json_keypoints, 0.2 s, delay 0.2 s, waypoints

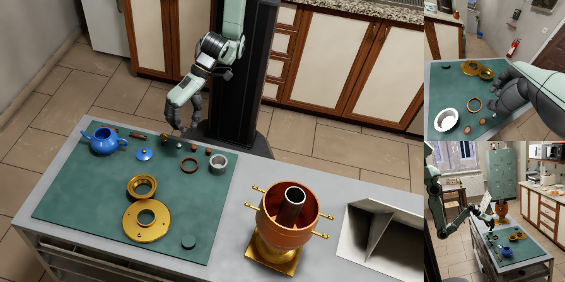R 506 -9 165, 23 18 -96, 74 -67 5, 20, tips 20 36 149, 27 75 150, 5 76 150, -17 77 145. Base. Camera 1274 298 1093, -61 -18 -77, -33 94 4
{"arm": {"points": [478.4, -31.3, 280.1, 491.4, 4.4, 164.4, 521.2, -22.8, 166.4], "thumb": [19.7, 36.2, 148.9], "index": [26.9, 75.3, 149.8], "middle": [5.2, 76.0, 150.3], "ring": [-16.6, 76.6, 145.1]}, "base": [0.0, 0.0, 0.000]}

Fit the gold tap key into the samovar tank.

{"arm": {"points": [458.7, -107.4, 250.3, 477.4, -67.4, 136.9, 503.5, -99.3, 137.4], "thumb": [19.7, 35.3, 149.1], "index": [27.0, 75.9, 149.8], "middle": [5.3, 75.8, 150.2], "ring": [-15.7, 77.1, 145.1]}, "base": [0.1, 0.0, 0.001]}
